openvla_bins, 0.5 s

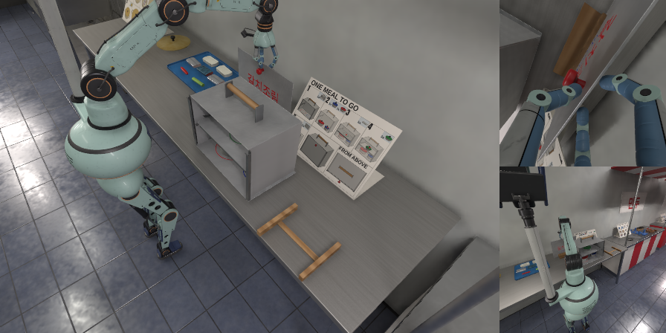R 58 -443 1339, -1 68 73, 80 -44 42, 34, tips 0 -10 147, 28 17 147, -29 16 146. Base. Camera 938, 1 -68 -73

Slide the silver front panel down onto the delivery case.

128 130 130 128 128 128 43 128 135 125 122 125 129 133 125 130 128 128 128
